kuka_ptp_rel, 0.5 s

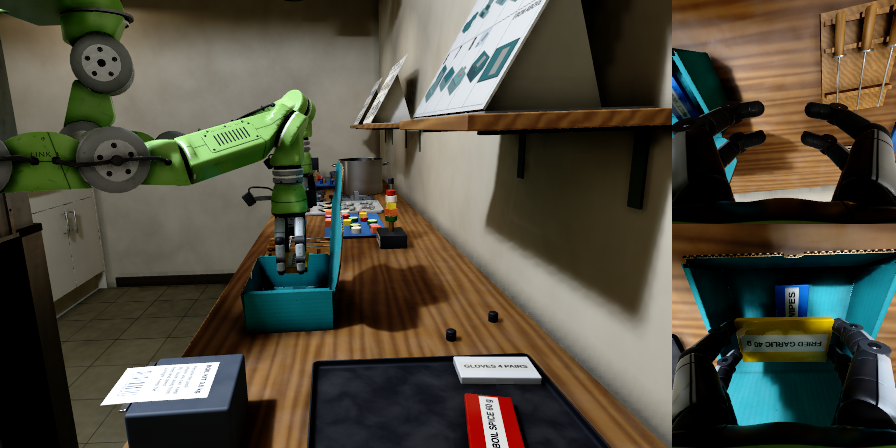R joints -36 -2 77 28 47 -130 -9, 466 78 109, 0 -1 -100, -4 100 -1, 104, tips 19 -60 148, 18 60 148, -18 60 148, -18 -60 148. L joints 22 -18 88 43 61 -150 -59, 467 353 155, 0 0 -100, 16 99 0, 39, tips 19 28 130, 18 -28 131, -18 -28 131, -18 27 131. Torso joints 734. Base. Camera 554 -778 361, 0 98 -21, 100 -1 -3

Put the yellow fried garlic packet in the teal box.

R: PTP_REL {A1 -0.64, A2 1.73, A3 -6.56, A4 1.01, A5 -3.88, A6 6.15, A7 -3.20}
R: GRIP(88.9)
L: PTP_REL {A1 0.10, A2 0.29, A3 -0.25, A4 -0.12, A5 -0.02, A6 0.07, A7 -0.14}
L: GRIP(39.6)
